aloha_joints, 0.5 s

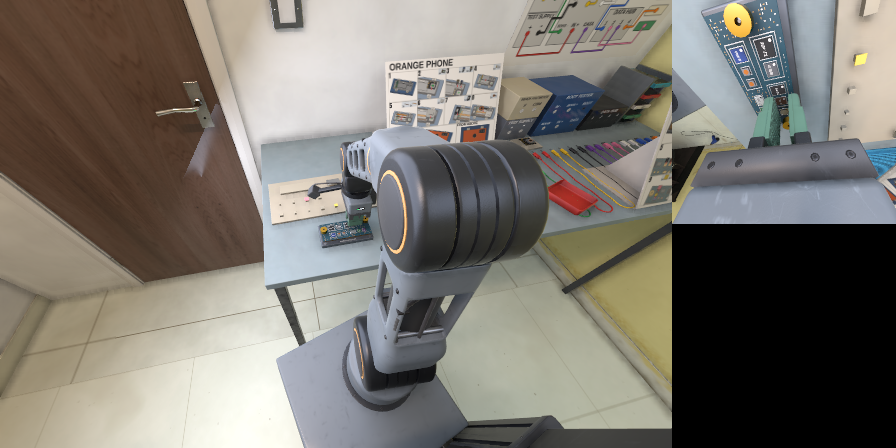R joints 19 -1 126 0 54 -92, 369 -110 47, 0 0 -100, 96 -29 1, 14. Torso joints 372. Base. Head -27 51. Camera 7 131 545, 57 -29 -77, -46 -89 0
[0.339, -0.015, 2.202, -0.004, 0.950, -1.611, 0.15, 0.372, 0.000, 0.000, 0.000, -0.478, 0.882]

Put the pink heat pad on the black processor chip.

[0.177, 0.203, 1.915, 0.000, 1.022, -0.623, 0.19, 0.372, 0.000, 0.000, 0.000, -0.476, 0.880]
